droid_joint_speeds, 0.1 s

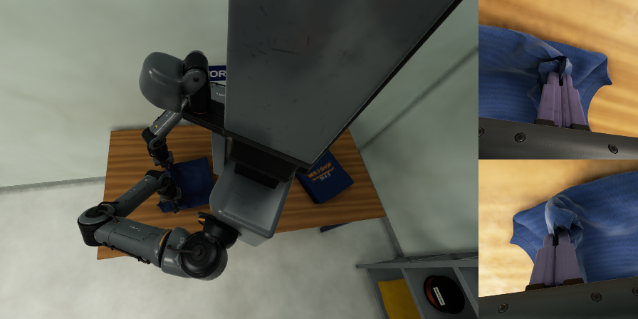R joints 75 14 -117 74 -57 -6 24, 479 -91 113, 0 0 -100, -79 -62 0, 5. L joints 77 12 -126 98 -53 -17 122, 344 60 108, 0 0 -100, 79 62 0, 3. Torso joints 611. Base. Camera -8 260 1271, 11 -43 -89, -91 -40 8

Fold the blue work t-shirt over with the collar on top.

[-0.06, -0.06, -0.01, -0.11, 0.04, 0.00, -0.03, 0.94, -0.03, -0.01, -0.01, -0.08, 0.03, 0.01, -0.06, 1.00, 0.000, 0.000, 0.000, 0.00]
